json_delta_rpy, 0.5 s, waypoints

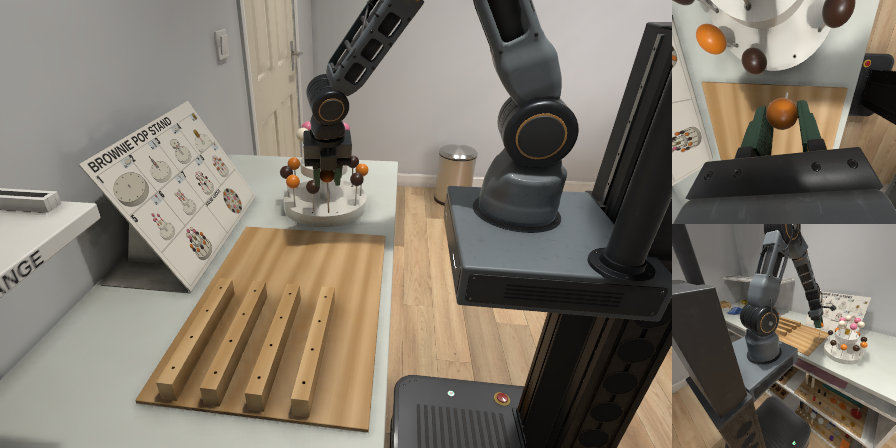R 438 -83 158, 7 -29 -95, -98 -20 -1, 32. Base. Camera 295 760 539, 13 -85 -50, -99 -14 -1

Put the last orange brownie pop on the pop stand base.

{"arm": {"position": {"x": -3.3, "y": -65.3, "z": -19.6}, "rotation": {"roll": -0.7, "pitch": -0.1, "yaw": 1.5}, "grip": 0.30}, "base": {"forward": 0.2, "left": 0.0, "turn_left": 0.0}}
